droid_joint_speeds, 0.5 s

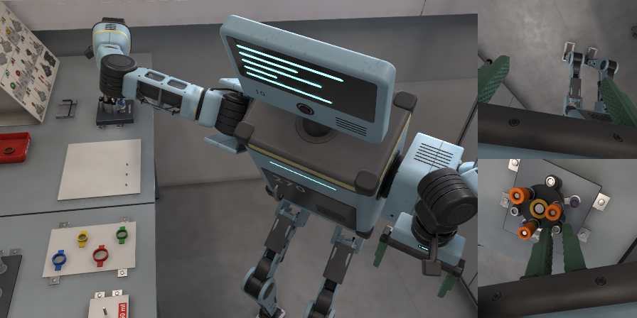R joints 147 65 72 73 84 98 55, -4 -782 86, 20 3 -98, -23 -97 -8, 14. L joints 31 128 30 129 -43 85 -133, 319 292 244, 0 0 -100, 0 -100 0, 110. Torso joints 367. Base. Camera 909 260 951, -65 -38 -66, -53 85 3

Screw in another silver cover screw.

[0.05, 0.00, -0.02, -0.04, -0.03, -0.02, -1.68, 1.00, 0.00, 0.00, 0.00, 0.00, 0.00, 0.00, 0.00, 0.00, 0.000, 0.000, 0.000, 0.000]
